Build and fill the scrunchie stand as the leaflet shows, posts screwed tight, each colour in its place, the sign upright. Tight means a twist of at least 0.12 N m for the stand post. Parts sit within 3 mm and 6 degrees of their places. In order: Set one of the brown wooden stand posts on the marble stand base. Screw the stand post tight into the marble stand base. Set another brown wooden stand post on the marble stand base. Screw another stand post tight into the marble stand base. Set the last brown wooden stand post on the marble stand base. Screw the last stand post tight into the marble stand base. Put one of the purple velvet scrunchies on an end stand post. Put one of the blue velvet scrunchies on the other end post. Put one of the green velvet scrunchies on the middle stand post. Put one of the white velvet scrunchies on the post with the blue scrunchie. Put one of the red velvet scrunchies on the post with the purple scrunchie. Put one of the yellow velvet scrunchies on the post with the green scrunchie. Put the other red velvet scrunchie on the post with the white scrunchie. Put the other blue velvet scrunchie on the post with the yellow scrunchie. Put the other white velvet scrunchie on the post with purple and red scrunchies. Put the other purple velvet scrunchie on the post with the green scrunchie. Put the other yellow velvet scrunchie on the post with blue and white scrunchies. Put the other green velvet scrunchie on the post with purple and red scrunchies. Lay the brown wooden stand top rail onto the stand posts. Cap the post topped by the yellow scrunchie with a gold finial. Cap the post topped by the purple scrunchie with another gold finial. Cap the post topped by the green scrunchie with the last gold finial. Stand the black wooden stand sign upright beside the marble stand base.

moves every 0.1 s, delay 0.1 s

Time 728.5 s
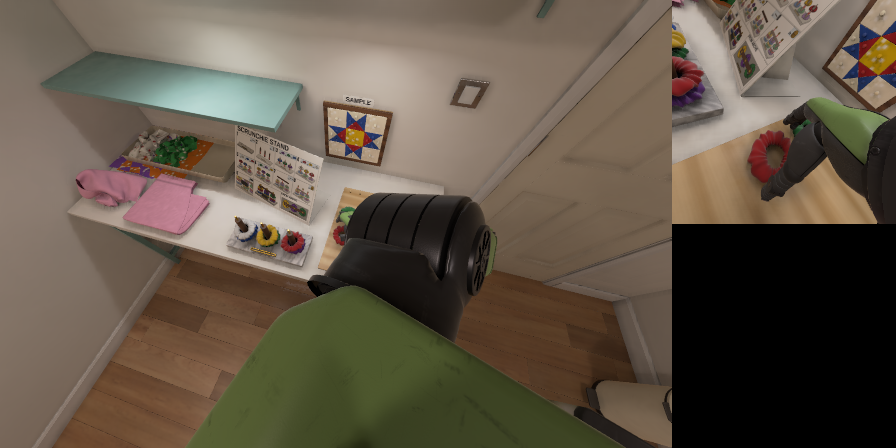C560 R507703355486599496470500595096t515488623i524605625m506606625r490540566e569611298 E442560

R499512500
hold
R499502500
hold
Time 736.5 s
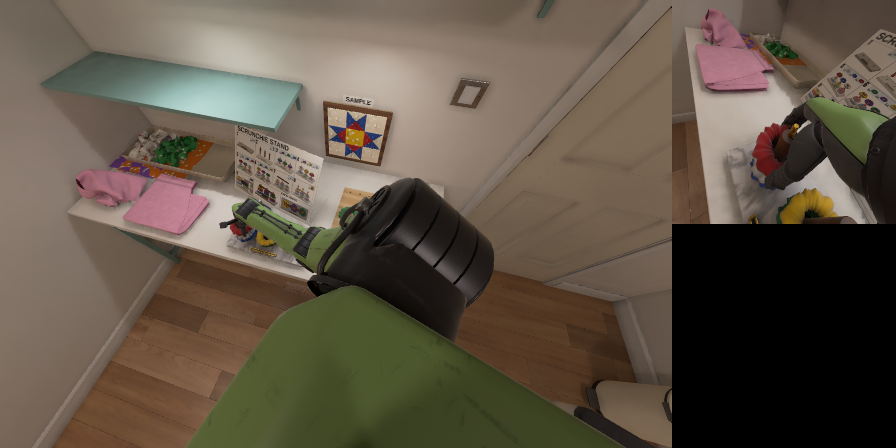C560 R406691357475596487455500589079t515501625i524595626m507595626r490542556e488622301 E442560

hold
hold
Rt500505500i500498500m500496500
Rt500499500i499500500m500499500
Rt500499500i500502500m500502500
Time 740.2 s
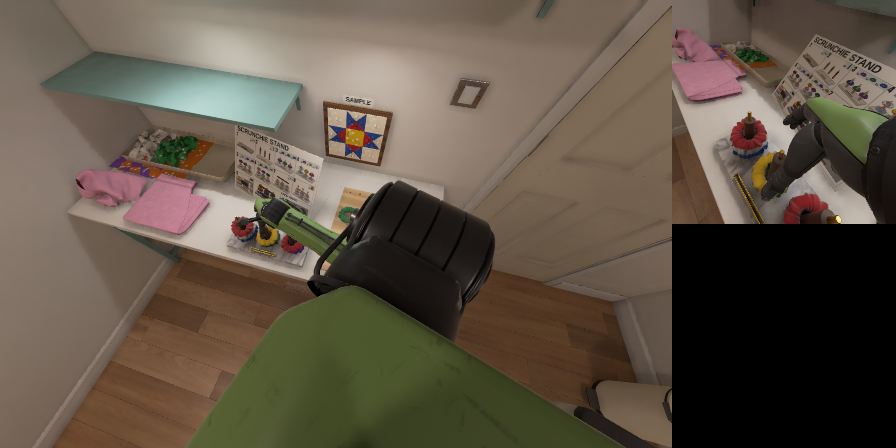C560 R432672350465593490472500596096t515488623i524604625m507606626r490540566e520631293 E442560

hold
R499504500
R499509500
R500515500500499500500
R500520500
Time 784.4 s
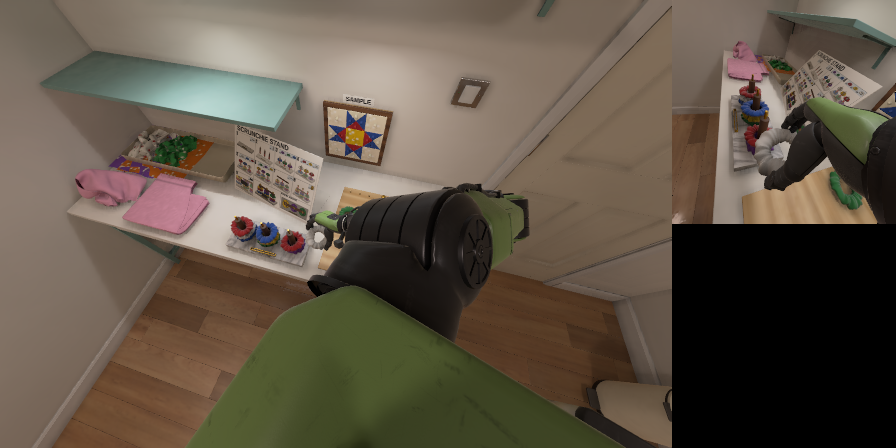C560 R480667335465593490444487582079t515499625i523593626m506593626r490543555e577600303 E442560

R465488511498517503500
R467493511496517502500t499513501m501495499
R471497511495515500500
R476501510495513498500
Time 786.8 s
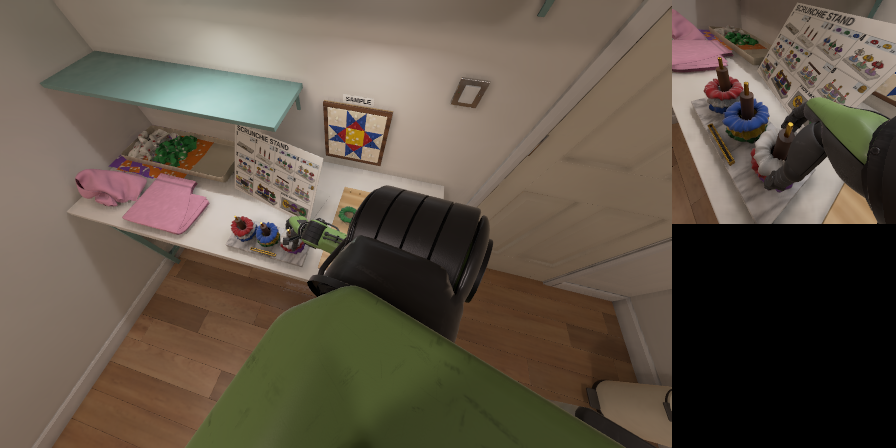C560 R457690343465593490474500597079t515499625i523593626m507593625r490543555e543628287 E442560

hold
R501500500
R501500500
Rt501510501i499494500m500496500
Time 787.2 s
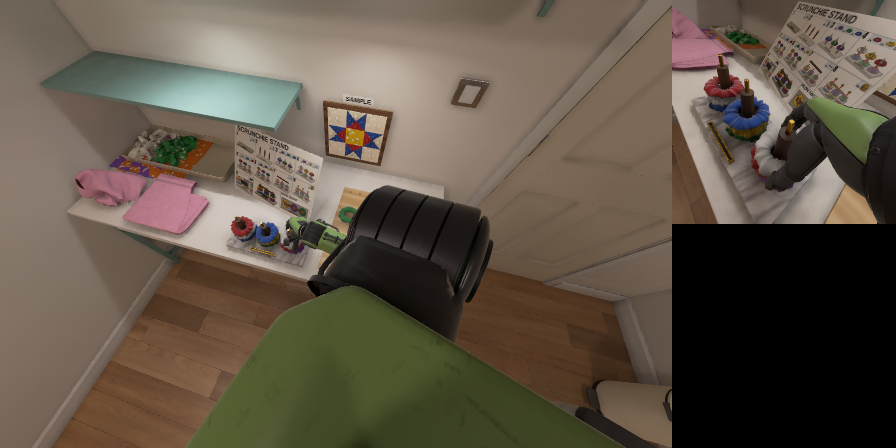C560 R457690343465593490474500596079t514499625i523593626m507593625r490543555e543628287 E442560

Rt500503500i500498500m500499500
Rt500499500i500501500m500501500
Rt500498500i500502500m500502500
Rt500497500i500503500m500503500
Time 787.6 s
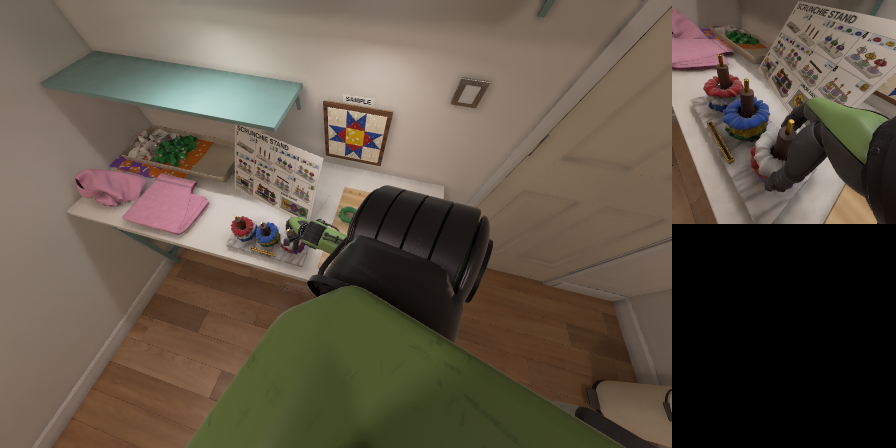C560 R457690343465593490474500596082t514497624i524595625m507595625r490543555e543628287 E442560

Rt500496500i500504500m500504500
Rt500492499i500507500m500511500r500498505
Rt501493499r500497506
Ri500506499r500497507
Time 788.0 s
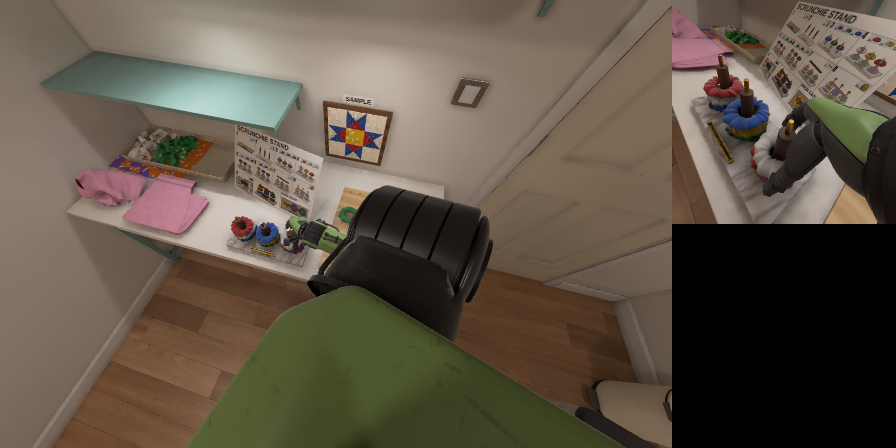C560 R457690343465593490474500596096t514490624i524602625m507604625r490541559e543628287 E442560

Rr500499506
Rt500499500i500503499
Rr500500503
hold
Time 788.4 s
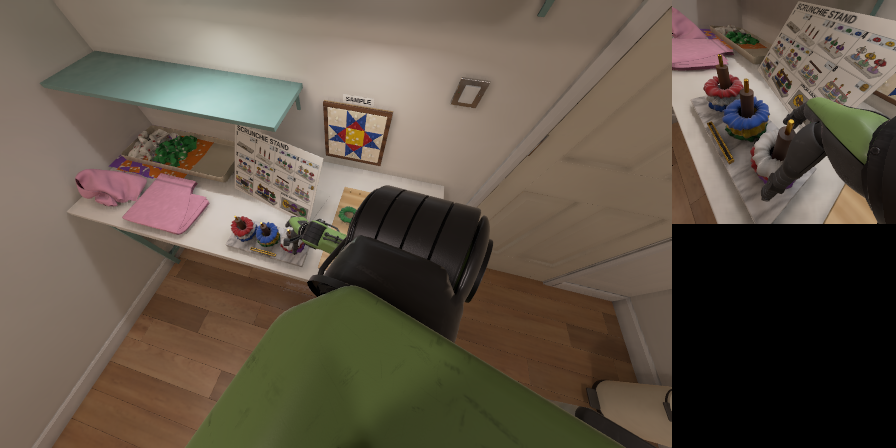C560 R457690343465593490474500596096t515488623i524606624m507606625r490540566e543628287 E442560

Rr500500501
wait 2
R499495500
R499489500500501500500
R500482500
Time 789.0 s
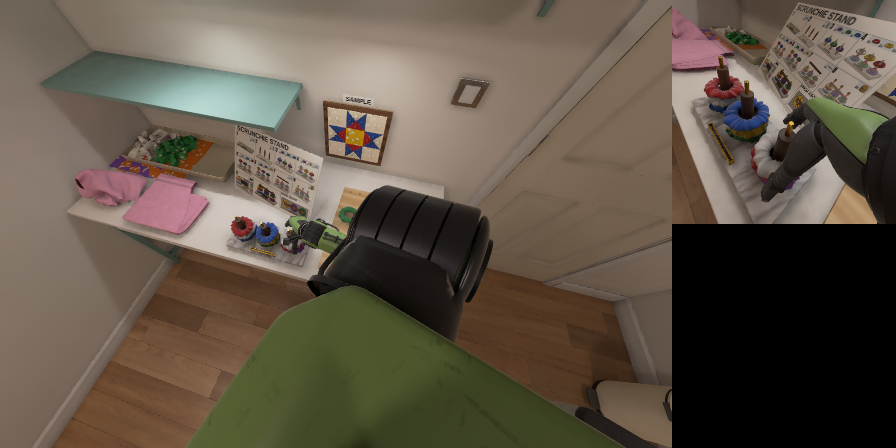C560 R457688343465593491474500597096t515488623i524606624m507606625r490540566e544628287 E442560

R499476500500502500500
R499472499500502500500
R500471499500503500500
R500476500
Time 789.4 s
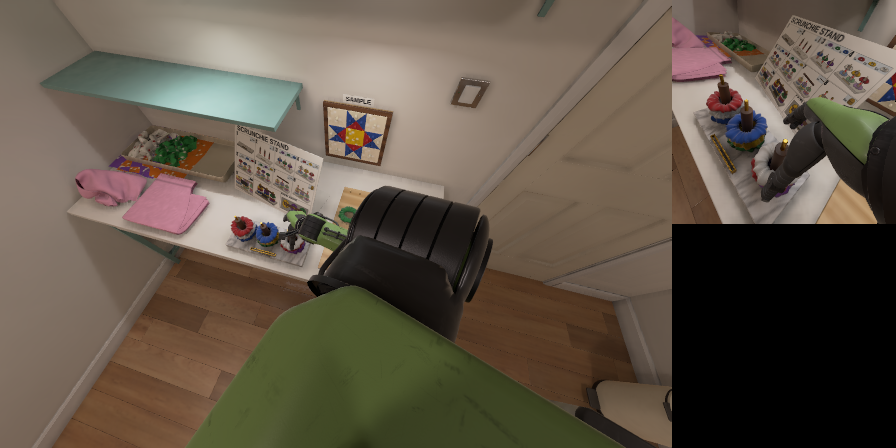C560 R457677343464593492477500597096t515488623i524606624m507606625r490540566e547626290 E442560

R500482500
R498490500502498498500
R495495500503495497500
R487498502504493498500
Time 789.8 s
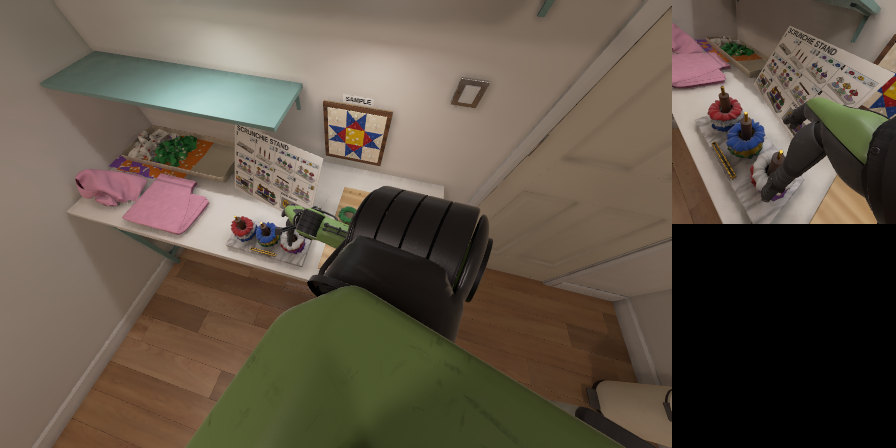C560 R456671343467594493475498597096t515488623i524606624m507606625r490540566e547626291 E442560

R479498505505493499500
R470497508505492500500
R462497510505492500500
R458497511505492501500
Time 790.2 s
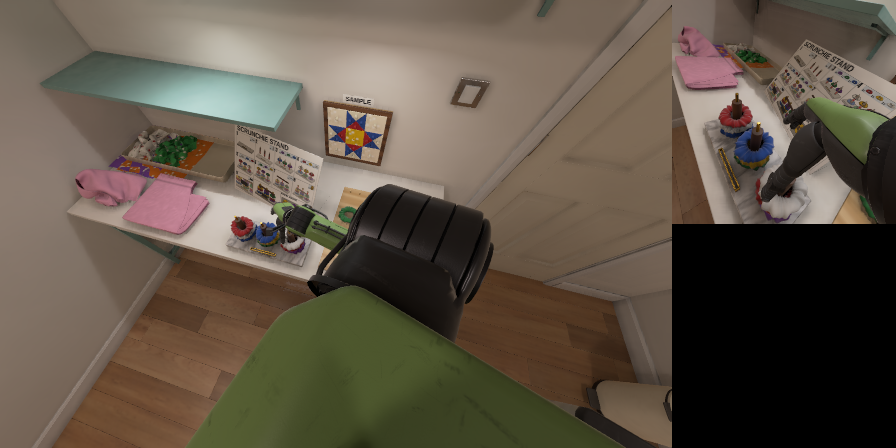C560 R444670346468595496464491593096t515488623i524606624m507606625r490540566e535629291 E442560

R456498511505492501500
R455498511504493501500
R454498512503494500500
R456499513501496500500
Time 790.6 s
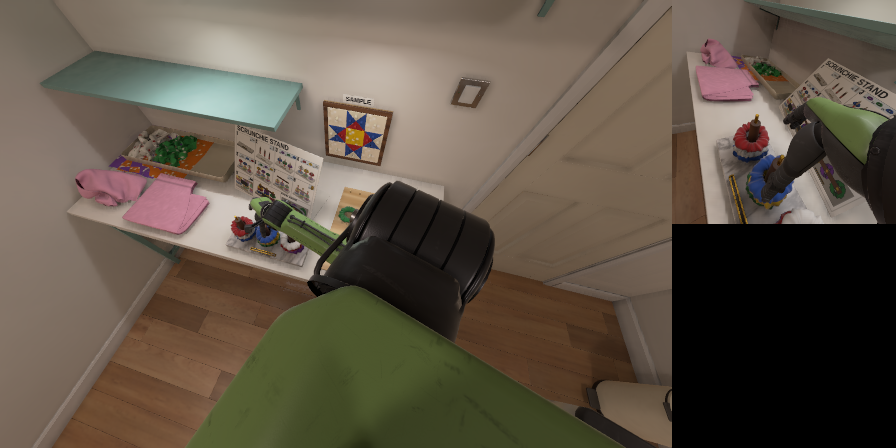C560 R425670351468595498455486588096t515488623i524606624m507606625r490540566e516631293 E442560

R458499513499498499500
R464499511497499498500
R470500508496500498500
R478502507495501497500
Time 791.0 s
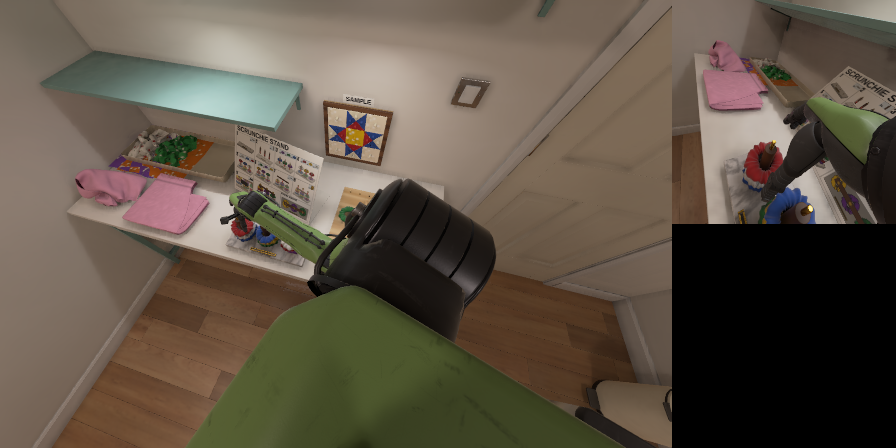C560 R410670355470595494453490588096t515488623i524606624m507606625r490540566e499627297 E442560

R485503505494502496500
R493503503495502496500
R498503501497501497500
R500502501499500498500
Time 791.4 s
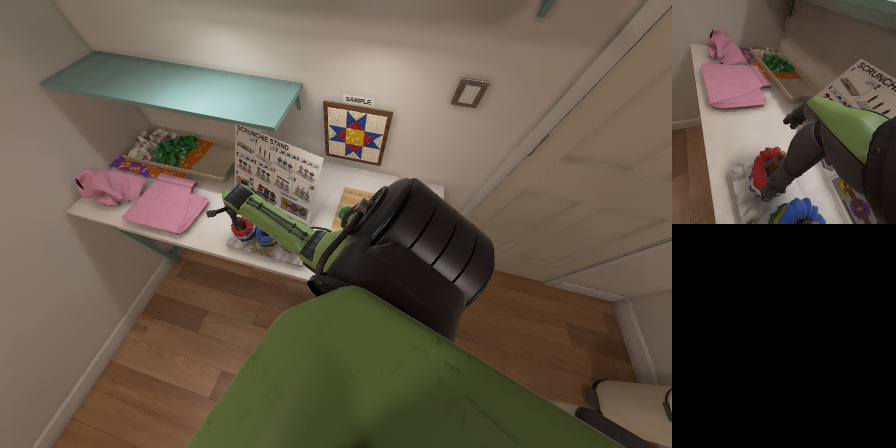C560 R406671357475596488454499589096t515488623i524606624m507606625r490540566e492624300 E442560

hold
hold
R500504500
R501509500
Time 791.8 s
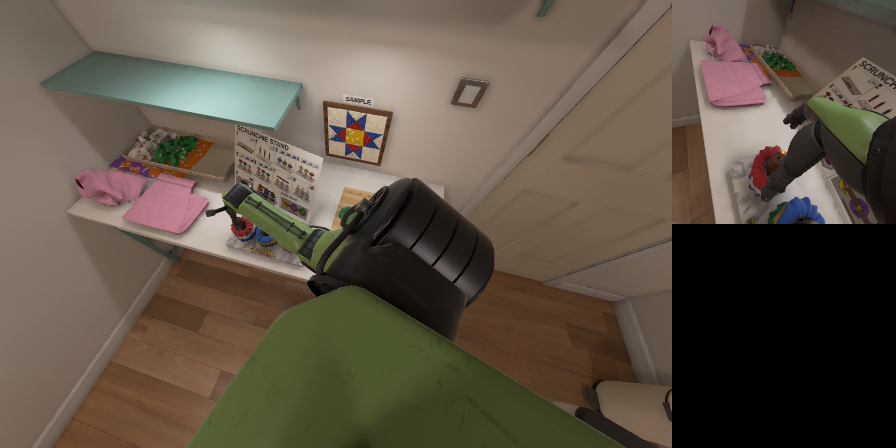C560 R406672357476596488454499589096t515488623i524606624m507606625r490540566e491624300 E442560

R501515499
R500520499
R499523500500499500500
R499523501
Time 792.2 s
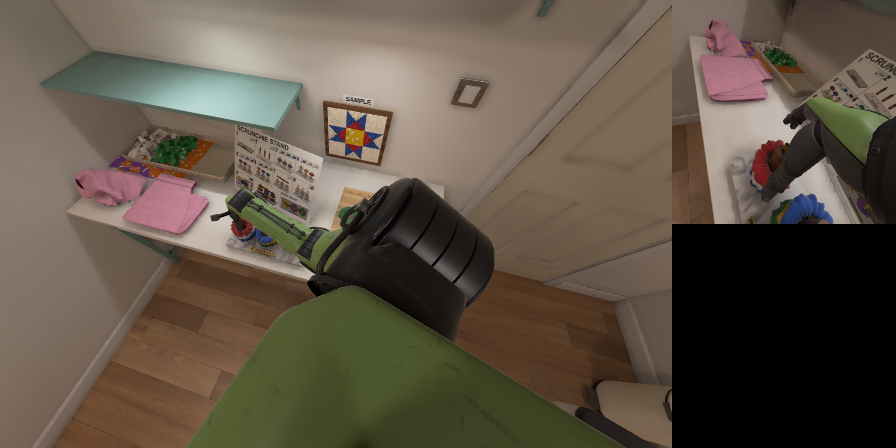C560 R406680357476596488454500589096t515488623i524606624m507606625r490540566e490623300 E442560

R500523500
R501522500500499500500
R501518500
R501512501
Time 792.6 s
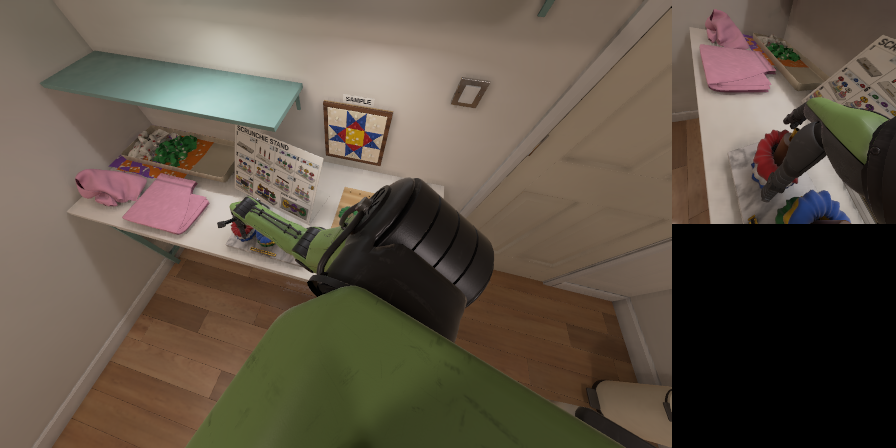C560 R406689357476596488452500588096t515488623i524606624m507606625r490540566e487622301 E442560

R501506501
R501502500
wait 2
Rt500506501i500496501m500495500
Rt500513501i500488501m500487500
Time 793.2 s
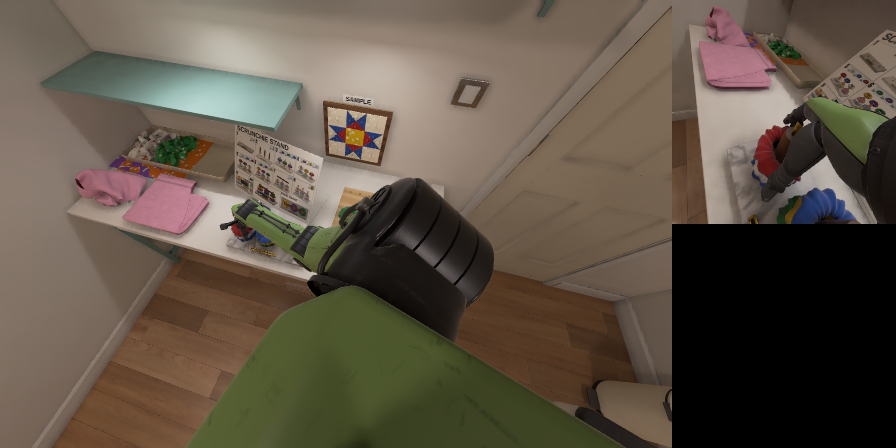C560 R406691357476596488453500588096t515488623i524606624m507606625r490540566e487622302 E442560

Ri500488501
Rt500505502i500499501m500500501
Rt500507503i500500501m500501501r500500497
Rt500505502
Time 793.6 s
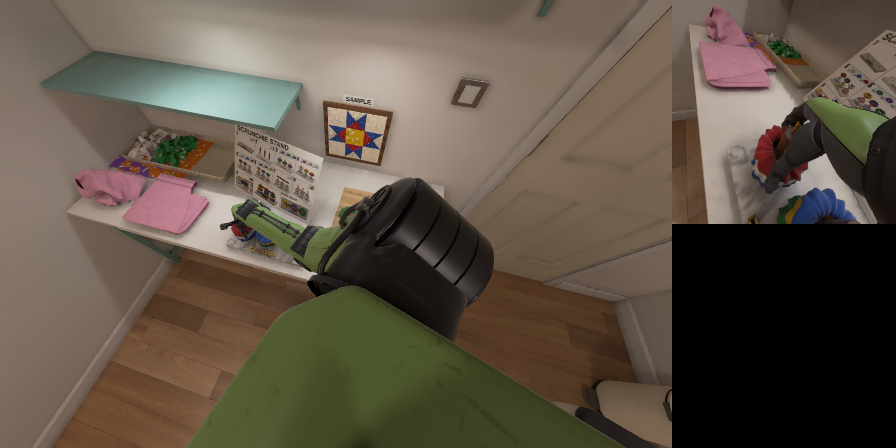C560 R406691357476596488453500588086t515498625i524599626m507598626r490540566e487622302 E442560

Rt500505500r500500497
Rt500505500r500500497
Rt501507501i500501499r500500497
hold
